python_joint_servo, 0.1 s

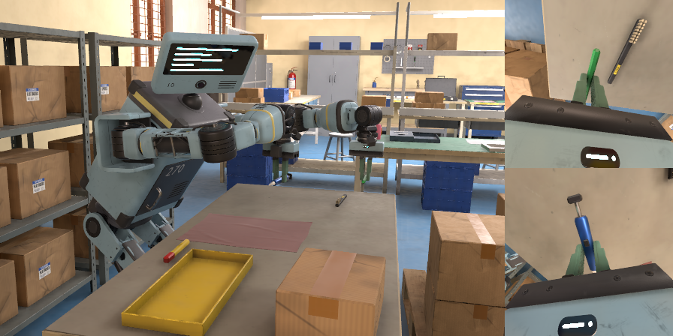R joints 129 8 -80 92 94 -101 -5, 478 29 89, 0 0 -100, 100 -2 0, 19. L joints 133 13 -91 34 93 -97 -59, 709 219 85, 0 0 -100, -98 -18 0, 10. Torso joints 277. Base. Camera 1158 -1494 449, -45 87 -19, 89 46 1
right.servo_j([2.244, 0.139, -1.390, 1.599, 1.639, -1.755, -0.080])
right.gripper.move(0.019)
left.servo_j([2.315, 0.228, -1.587, 0.588, 1.630, -1.687, -1.027])
left.gripper.move(0.010)
torso.move(0.277)
base.move(0.000, 0.000, 0.000)

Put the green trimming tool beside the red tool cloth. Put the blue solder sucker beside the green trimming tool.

right.gripper.move(0.000)
left.servo_j([2.315, 0.227, -1.587, 0.587, 1.630, -1.687, -1.028])
left.gripper.move(0.000)
base.move(0.000, -0.010, 0.005)
